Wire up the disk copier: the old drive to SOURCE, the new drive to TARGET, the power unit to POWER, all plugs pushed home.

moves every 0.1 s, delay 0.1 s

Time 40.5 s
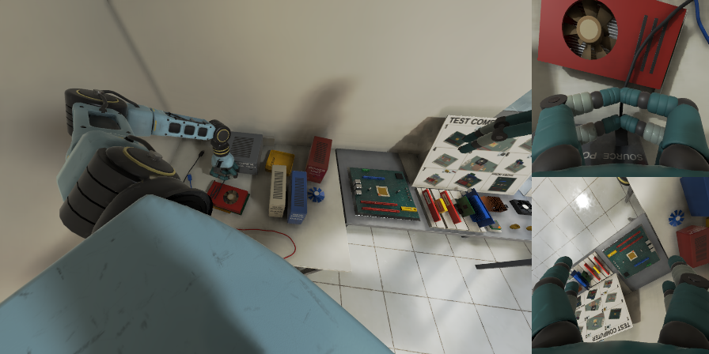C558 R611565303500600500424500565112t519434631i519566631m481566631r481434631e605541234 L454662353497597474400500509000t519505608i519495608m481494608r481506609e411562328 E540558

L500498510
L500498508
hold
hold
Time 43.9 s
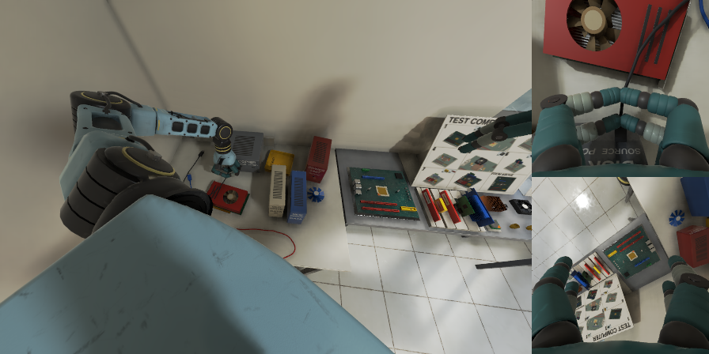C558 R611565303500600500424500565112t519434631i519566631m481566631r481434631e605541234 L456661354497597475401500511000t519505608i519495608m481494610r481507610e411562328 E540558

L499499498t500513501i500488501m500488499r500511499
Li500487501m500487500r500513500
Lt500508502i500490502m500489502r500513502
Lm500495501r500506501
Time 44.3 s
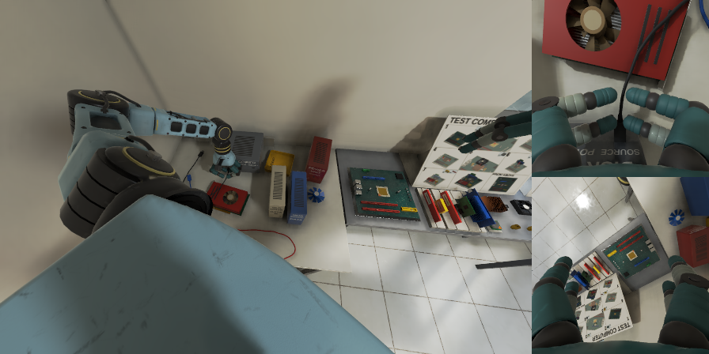C558 R611565303500600500424500565112t519434631i519566631m481566631r481434631e605541233 L456661353497597475401500511015t519516609i519485608m481484608r481516609e411562327 E540558

Lr500501500
L500498498t500503500i500497500m500498500r500501500
L499491495
L499483491t500504500i500496500m500497500r500503500
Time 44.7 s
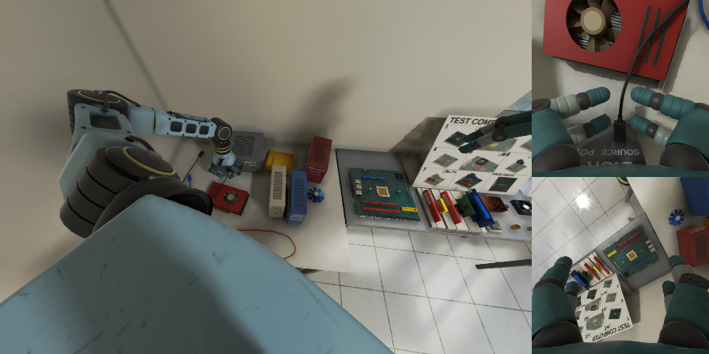C558 R611565303500600500424500565112t519434631i519566631m481566631r481434631e605541233 L455661353497597475401500511022t519519609i519481609m481481609r481520609e410562327 E540558

L505475488501500500500r500502500
L515470485503500500500m500497500r500502500
L534466482505500500500
L551463479507500499500t500501500i500498500m500498500r500502500
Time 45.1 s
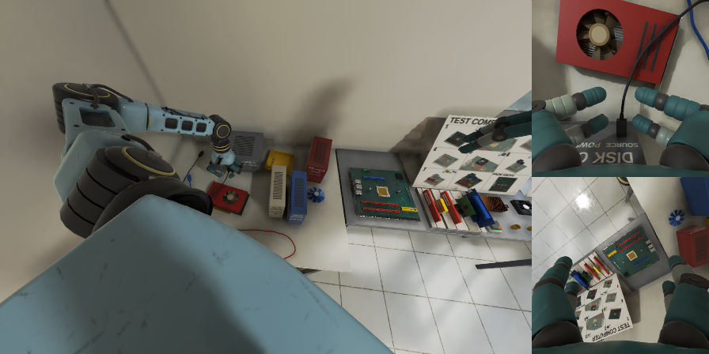C558 R611565303500600500424500565112t519434631i519566631m481566631r481434631e605541233 L458654350497597477401500511028t519522610i519478609m481478609r481522609e408556326 E540558

L566460476509499499500
L574459474510499499500t500502500m500499500
L577457473511499499500i500499500r500501500e529524518
L577457472511499498500i500499500m500499500r500501500e536529520
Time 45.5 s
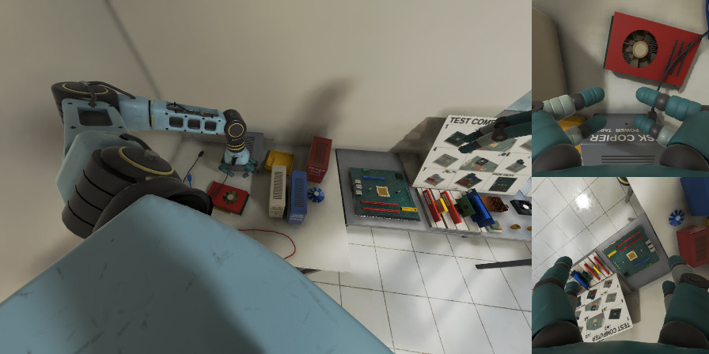C558 R611565303500600500424500565112t519434631i519566631m481566631r481434631e605541233 L477642343498599486401499510031t519524610i519476609m481476609r481524609e412561329 E540558

L576458472511499498500e547531522
L571463473510499498500
L557479478508499499500
L540496485506500499500
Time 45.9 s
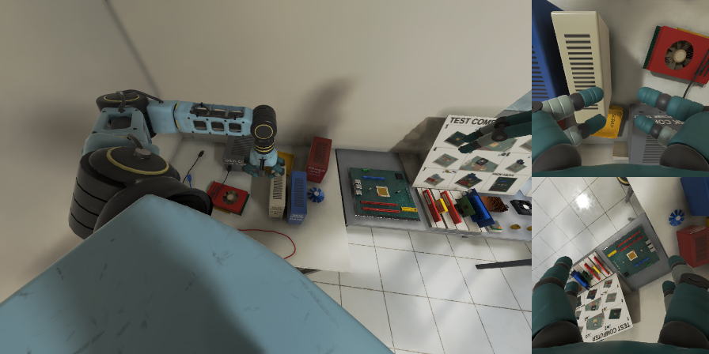C558 R611565303500600500424500565112t519434631i519566631m481566631r481434631e605541233 L500630336499600497400500509033t519525610i519475609m481475609r481525609e427570336 E540558

L523505491
hold
hold
hold
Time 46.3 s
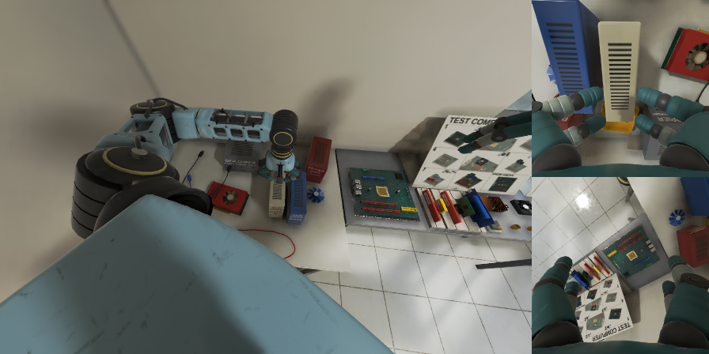C558 R611565303500600500424500565112t519434631i519566631m481566631r481434631e605541233 L508630333500600501400500509033t519525610i519475609m481475609r481525609e432574336 E540558

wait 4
L499500499
hold
hold
L499500499t500502503i500498503m500498503r500502503
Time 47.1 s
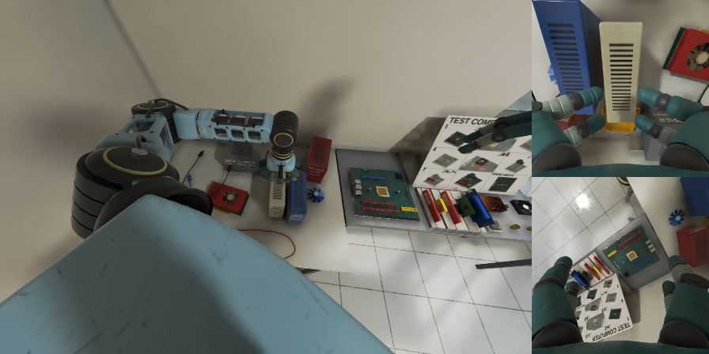C558 R611565303500600500424500565112t519434631i519566631m481566631r481434631e605541233 L508631333500600501400500509033t519525610i519475609m481475609r481525609e432574336 E540558

Lt500511512i500489512m500489512r500511512
Lt500524519i500474520m500474520r500525520
Lt500531517i500466518m500466518r500534518
Lt500529508i500471510m500471510r500529510
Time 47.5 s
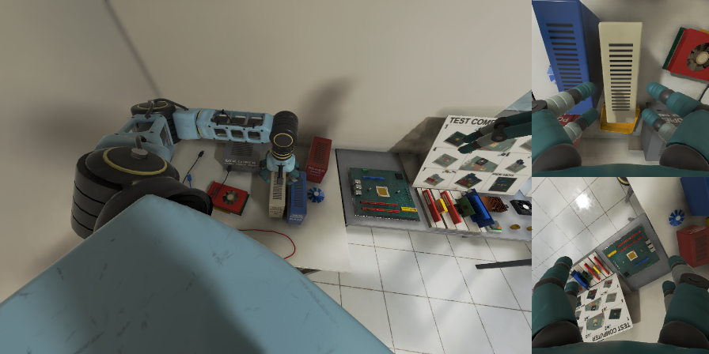C558 R611565303500600500424500565112t519434631i519566631m481566631r481434631e605541233 L508631333500600501400500509080t519549629i519452628m481452628r481547628e432574336 E540558

Lt500517502i500485503m500485503r500516503
Li500491500m500491500r500509500
Lt500502500i500496500m500496500r500504500
hold
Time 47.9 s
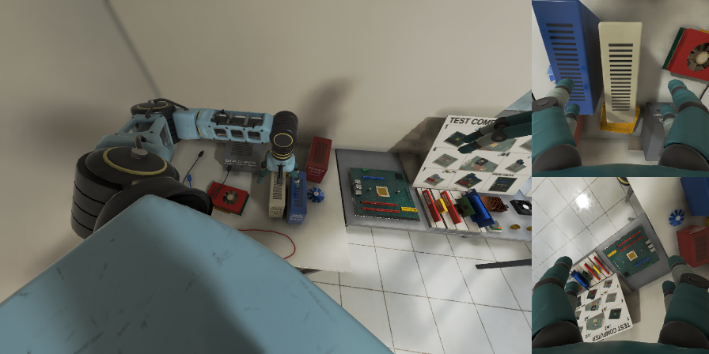C558 R611565303500600500424500565112t519434631i519566631m481566631r481434631e605541233 L508631333500600501400500509112t519566631i519434631m481434631r481566631e432574336 E540558

L499501499500499500500t500494500i500506500m500506500r500495500
L499505500t500494500i500506500m500506500r500495500
L499509500500498500500t500488500i500512500m500512500r500489500
L499512500500498500500t500488500i500512500m500512500r500489500
L500513499500498500500t500488500i500512500m500512500r500489500
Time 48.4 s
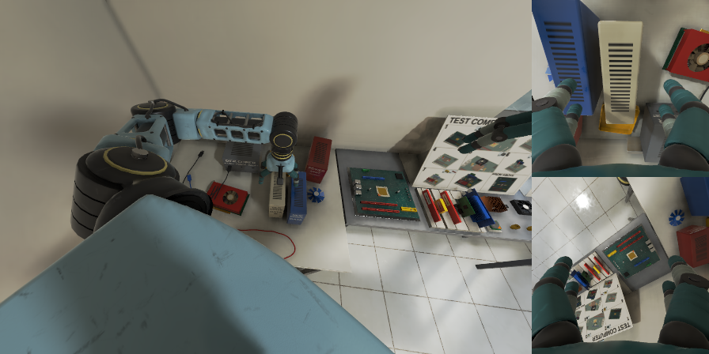C558 R611565303500600500424500565112t519434631i519566631m481566631r481434631e605541233 L508632333500600501400500508096t519556631i519444631m481444631r481557632e432574336 E540558

L500512500500498500500t500488500i500511500m500511500r500489500
L500509500t500489500i500512500m500512500r500489500
Lt500495500i500504500m500504500r500490500
Lt500497500i500504500m500504500r500496500
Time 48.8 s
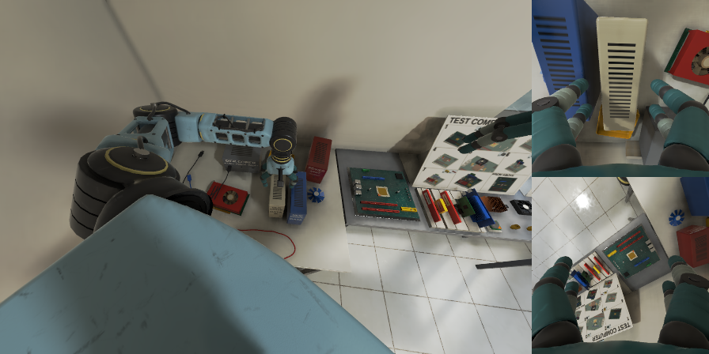C558 R611565303500600500424500565112t519434631i519566631m481566631r481434631e605541233 L508636334500600501400500506067t519541631i519457631m481457631r481544632e432576336 E540558

Li500503500m500503500r500496500
Lt500496500i500505500m500505500r500496500
Lt500490499i500515499m500515499r500486499
Lt500497500i500504500m500504500r500496500
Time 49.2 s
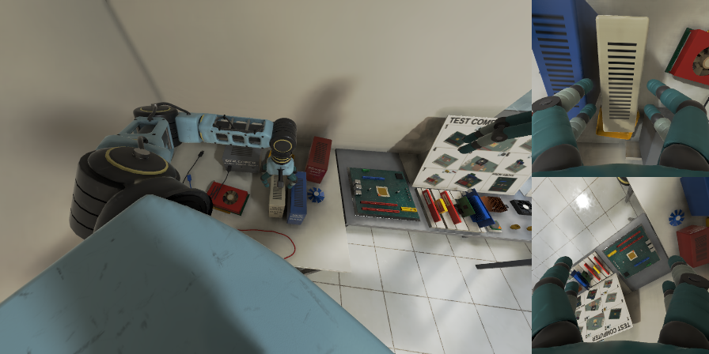C558 R611565303500600500424500565112t519434631i519566631m481566631r481434631e605541233 L508636334500600501400500506060t519538631i519461631m481461631r481539632e432576336 E540558

L499501499t500503500i500497500m500497500r500502500
L497504499500502500500r500506500
L496508499
L497511499500502500500
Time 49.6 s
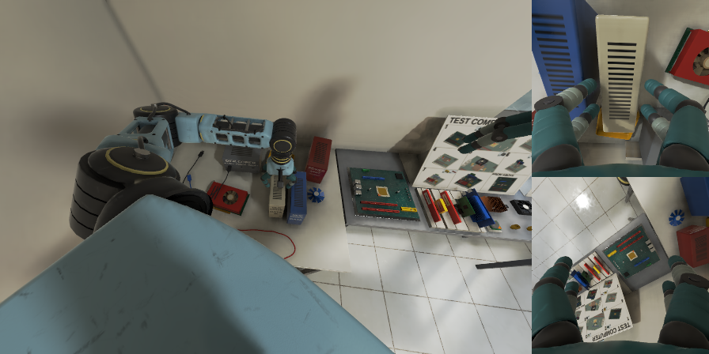C558 R611565303500600500424500565112t519434631i519566631m481566631r481434631e605541233 L507637334500600501400500507060t519538631i519462631m481462631r481538631e431576335 E540558

L497512499
L498513499
L499512499t500497500i500504500m500504500r500496500
L501511499t500490499i500515498m500515498r500485498
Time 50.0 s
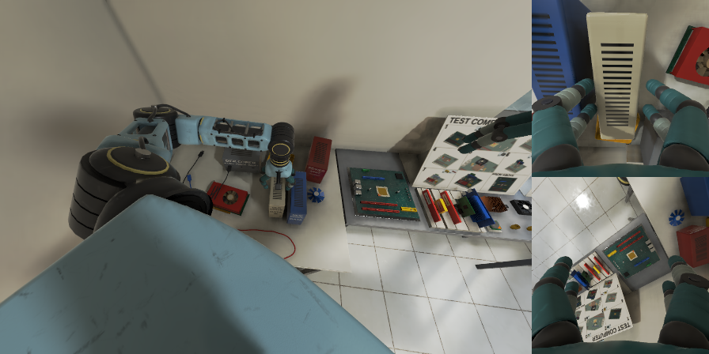C558 R611565303500600500424500565112t519434631i519566631m481566631r481434631e605541233 L507641334500600501400500508062t519538631i519461631m481461631r481539631e431577335 E540558

L501508498t500483497i500527495m500527495r500474495
L501506498t500501500i500501500m500501500r500502500
Lt500504501
Lt500490499i500515498m500515498r500485497
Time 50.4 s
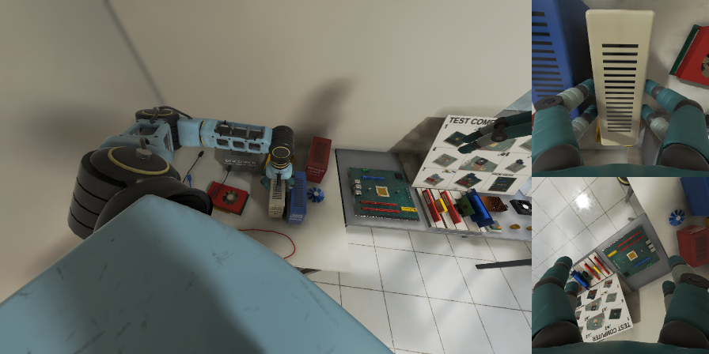C558 R611565303500600500424500565112t519434631i519566631m481566631r481434631e605542234 L508643334500600501400500508053t519534631i519465631m481465631r481534631e432578335 E540558

Lt500478495i500531492m500532492r500468491
Lt500471491i500543484m500543484r500457483
Lm500542483
L499500499
L498495499
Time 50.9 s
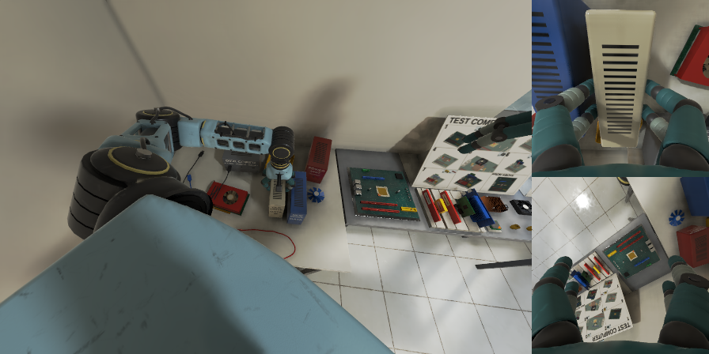C558 R611565303500600500424500565112t519434631i519566631m481566631r481434631e605541234 L508643334501600501400501508049t519532630i519467631m481467631r481532631e432578335 E540558

L498490499
L498485499
L498483499
L499485498
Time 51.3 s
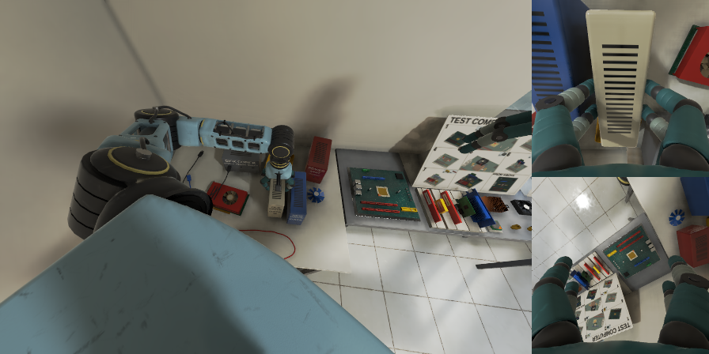C558 R611565303500600500424500565112t519434631i519566631m481566631r481434631e605541232 L507641333500600501400500508049t519532630i519467631m481467631r481532631e431577334 E540558

L500486498
hold
hold
hold
